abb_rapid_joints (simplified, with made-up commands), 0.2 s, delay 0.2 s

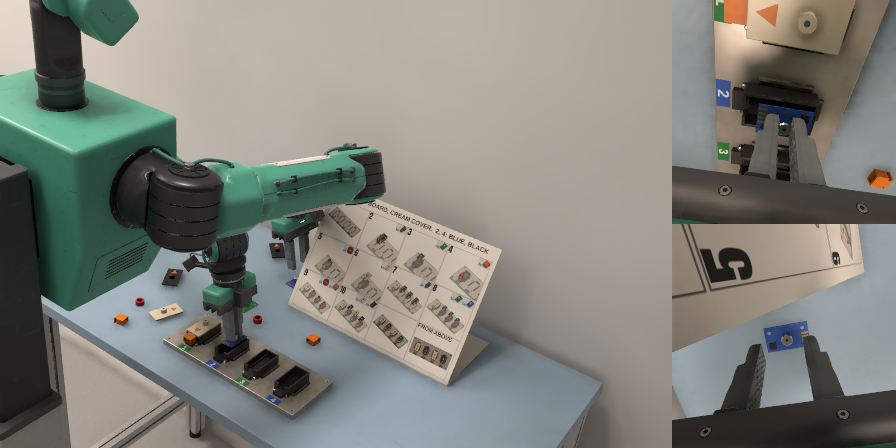R joints 82 10 -114 71 -94 73 -22, 634 -57 61, -2 -18 -98, -100 7 1, 34. L joints 64 3 -105 107 -122 76 19, 328 -132 60, -1 -14 -99, 100 -1 0, 10. Torso joints 800. Base. Camera -720 -1057 1126, 72 48 -49, 59 -80 8
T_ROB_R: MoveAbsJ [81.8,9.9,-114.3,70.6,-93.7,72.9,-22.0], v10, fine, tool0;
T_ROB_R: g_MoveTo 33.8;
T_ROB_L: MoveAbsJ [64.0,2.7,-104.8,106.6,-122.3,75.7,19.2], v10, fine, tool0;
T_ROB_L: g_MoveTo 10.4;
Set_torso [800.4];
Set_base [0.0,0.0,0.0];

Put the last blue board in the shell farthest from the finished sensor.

T_ROB_R: MoveAbsJ [80.2,9.3,-115.1,69.4,-95.1,71.3,-22.0], v100, fine, tool0;
T_ROB_L: MoveAbsJ [63.6,2.6,-105.2,106.5,-123.3,75.6,20.0], v20, fine, tool0;
T_ROB_L: g_MoveTo 0.0;
